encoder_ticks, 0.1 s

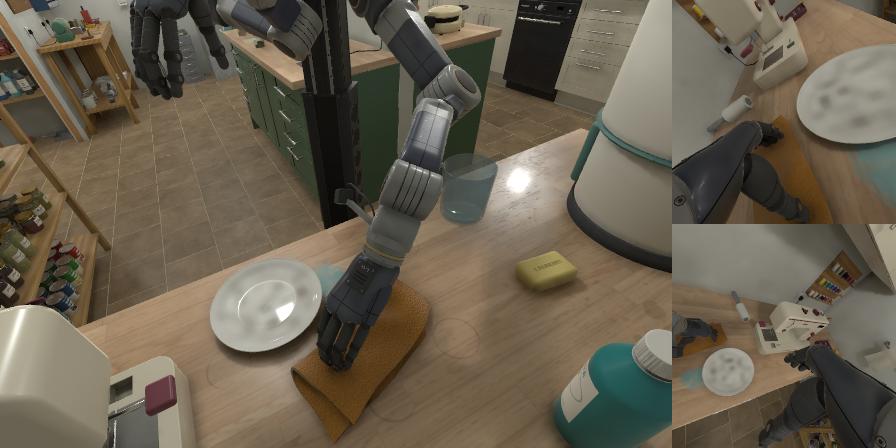R joints -65 82 41 78 -66 -98 0, 518 62 366, 0 0 -100, 100 0 0, 96, tips 15 -12 123, 21 106 124, 4 106 125, -13 107 122, -28 104 102. L joints 43 57 -64 50 69 -52 -32, 652 306 24, 2 -1 -100, -90 43 -2, 96, tips 15 12 123, 22 -105 124, 4 -106 125, -12 -107 122, -28 -104 103. Torso joints 700. Camera 917 421 487, -70 -31 -65, -33 94 -10
1312,2987,2510,2935,1293,932,2050,96,15,-12,123,21,106,124,4,106,125,-13,107,122,-28,104,102,2533,2698,1314,2615,2827,1460,1686,96,15,12,123,22,-105,124,4,-106,125,-12,-107,122,-28,-104,103,700

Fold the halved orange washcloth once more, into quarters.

1312,2987,2510,2934,1293,932,2050,96,15,-12,123,21,106,124,4,106,125,-13,107,122,-28,104,102,2529,2695,1316,2605,2830,1465,1677,96,15,12,123,22,-106,124,4,-106,125,-12,-107,122,-28,-105,102,700
